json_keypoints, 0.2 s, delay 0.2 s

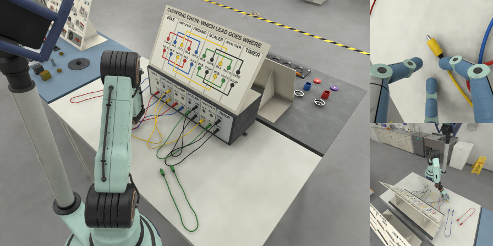R 302 471 22, 3 69 -73, -3 -72 -69, 30, tips 0 -23 147, 19 10 146, -21 12 147. Base. Camera -130 -355 925, 52 46 -72, 66 -75 0
{"arm": {"points": [298.1, 388.5, 109.4, 303.1, 489.1, 39.6, 301.5, 453.0, 5.2], "thumb": [0.0, -23.0, 146.9], "index": [19.2, 10.0, 146.4], "middle": [-20.8, 12.3, 147.3]}, "base": [0.0, 0.0, 0.000]}

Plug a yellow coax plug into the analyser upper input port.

{"arm": {"points": [293.1, 360.9, 152.7, 298.6, 462.0, 82.6, 296.8, 421.0, 45.3], "thumb": [0.0, -23.2, 146.8], "index": [22.0, 16.6, 148.0], "middle": [-19.6, 11.8, 147.2]}, "base": [-0.1, 0.0, 0.000]}
